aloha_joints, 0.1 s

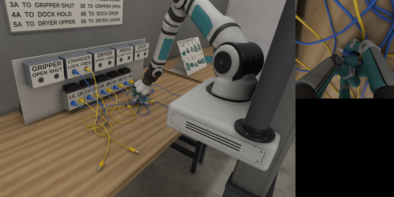R joints 27 55 104 -81 -19 -99, 622 -198 18, 49 11 -87, -81 42 -40, 32, tips 0 28 99, 15 -5 147, 16 22 108, -10 13 147, 15 4 119. Torso joints 784. Base. Camera -81 675 593, 51 -74 -45, -80 -60 9
[0.475, 0.962, 1.815, -1.418, -0.330, -1.731, 0.20, 0.000, 0.028, 0.099, 0.015, -0.005, 0.147, 0.016, 0.022, 0.108, -0.010, 0.013, 0.147, 0.015, 0.004, 0.119, 0.784, 0.000, 0.000, 0.000]

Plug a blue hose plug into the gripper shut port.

[0.478, 0.960, 1.820, -1.415, -0.332, -1.738, 0.20, 0.000, 0.028, 0.100, 0.015, -0.005, 0.147, 0.016, 0.022, 0.108, -0.009, 0.013, 0.147, 0.016, 0.006, 0.116, 0.784, 0.000, 0.000, 0.000]
